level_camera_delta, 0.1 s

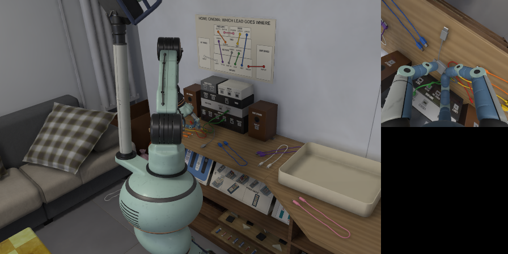R -30 815 1614, 47 88 0, -60 32 74, 13, tips 0 -23 145, 8 6 136, -7 6 136. Base. Camera 923, -3 45 89, 100 7 0

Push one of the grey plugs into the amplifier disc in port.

R502500509496476492487t500518490i490492493m510493492 B500500500
